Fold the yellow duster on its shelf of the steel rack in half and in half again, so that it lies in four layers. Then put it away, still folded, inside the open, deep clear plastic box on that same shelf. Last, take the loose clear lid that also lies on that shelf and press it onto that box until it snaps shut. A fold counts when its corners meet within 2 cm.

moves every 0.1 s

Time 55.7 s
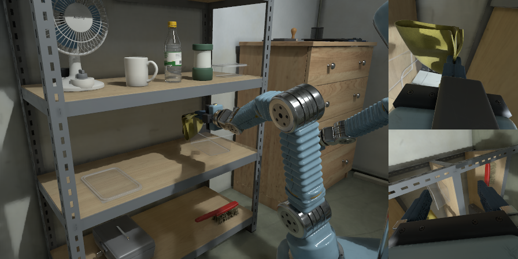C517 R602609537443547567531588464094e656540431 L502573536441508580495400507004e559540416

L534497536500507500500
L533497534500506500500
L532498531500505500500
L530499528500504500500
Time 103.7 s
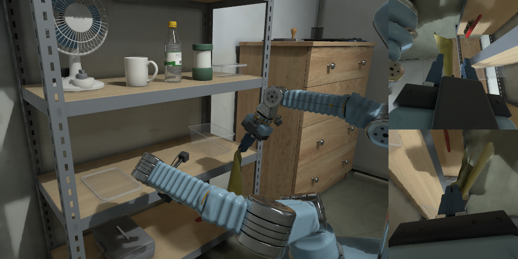C517 R541597492459589521558544431002e628554430 L495622450543569559437476574040e533587368

hold
hold
hold
hold
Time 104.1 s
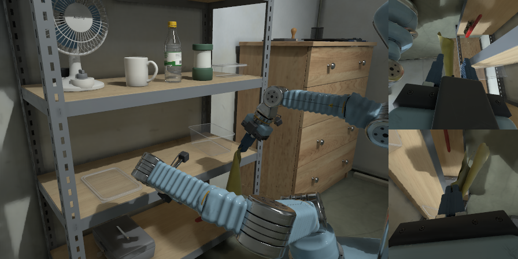C517 R541597492459589521558544431002e628554430 L495622450543569559437476574040e533587368

hold
hold
hold
hold
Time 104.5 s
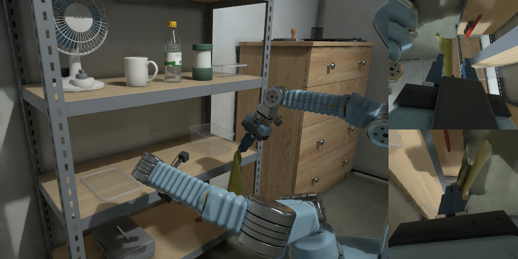C517 R541597492459589521558544431002e628554430 L495622450543569559437476574040e533587368

hold
hold
hold
hold
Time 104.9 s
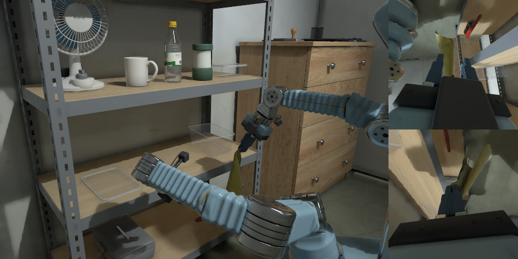C517 R541597492459589521558544431002e628554430 L495622450543569559437476574040e533587368

hold
hold
hold
hold
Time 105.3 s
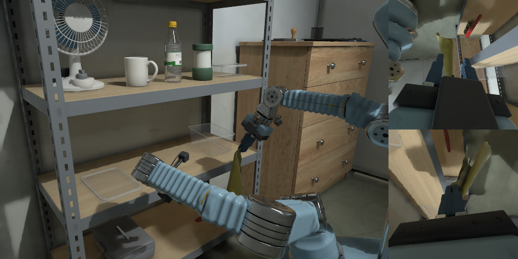C517 R541597492459589521558544431002e628554430 L495622450543569559437476574040e533587368

hold
hold
hold
hold
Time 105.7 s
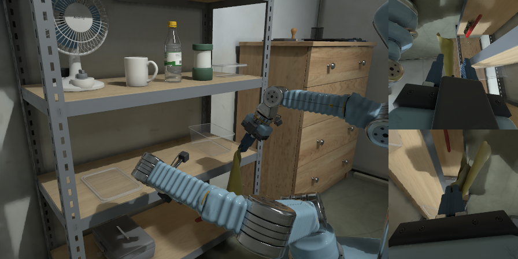C517 R541597492459589521558544431002e628554430 L495622450543569559437476574040e533587368

hold
hold
hold
hold
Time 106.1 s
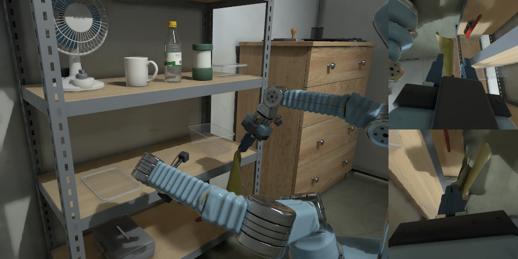C517 R541597492459589521558544431002e628554430 L495622450543569559437476574040e533587368

hold
hold
hold
hold
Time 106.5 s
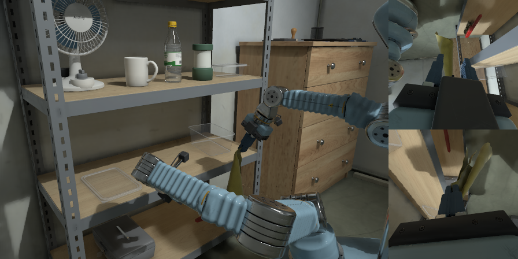C517 R541597492459589521558544431002e628554430 L495622450543569559437476574040e533587368

hold
hold
hold
hold
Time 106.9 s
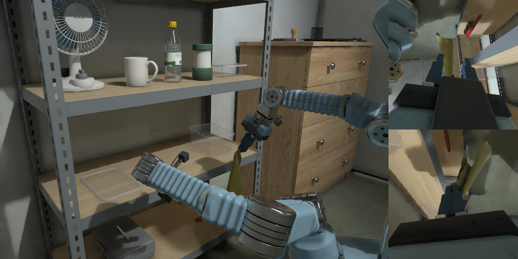C517 R541597492459589521558544431002e628554430 L495622450543569559437476574040e533587368

hold
hold
hold
hold
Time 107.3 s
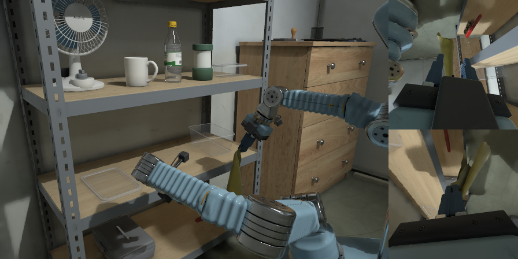C517 R541597492459589521558544431002e628554430 L495622450543569559437476574040e533587368

hold
hold
hold
hold
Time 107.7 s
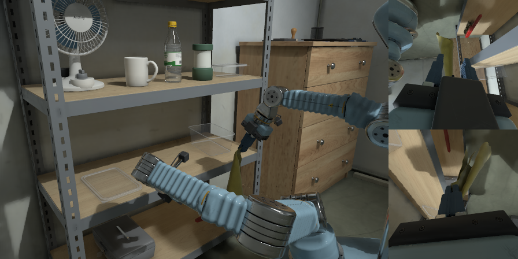C517 R541597492459589521558544431002e628554430 L495622450543569559437476574040e533587368

hold
hold
hold
hold
hold
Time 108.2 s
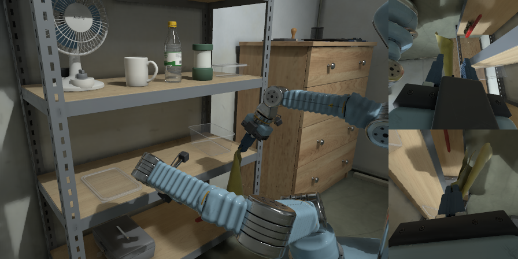C517 R541597492459589521558544431002e628554430 L495622450543569559437476574040e533587368

R506505504504486495500e496503502 L508505505502501497492
R511511508507474491500e493506504 L516512510503501495500
R513515510508468489500e492507507 L519516513503501493500
R514514509508467489500e494506509 L519516513503501493500
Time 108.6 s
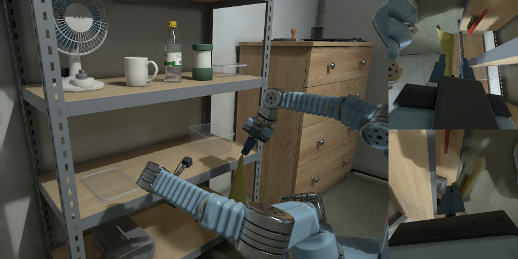C517 R545602495463592516582540460002e626556432 L500627454549563560436478574032e533590367

R514515509508467489500 L519516513504502493500
R514514510509467489500e496505511 L520516513504502493500
R512513509508467490500e494507509 L519515512503501494500
R511511508508467491500e493508507 L518514512503501494500
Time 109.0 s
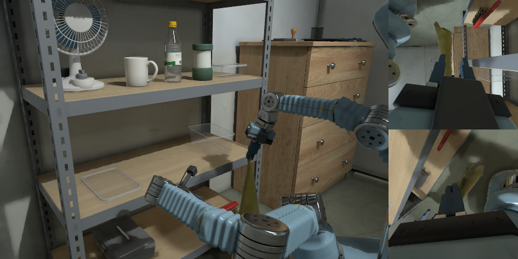C517 R550608499471595511596529506002e624558436 L508634459555555562436481574032e531596366

R510510507507466492500e494507507 L517513511503501494500
R509509506507466492500e497504509 L516512511503501494500
R508508505507466493500e497504509 L516511510503501495500
R507507505506466494500e497505508 L515511510502501496500
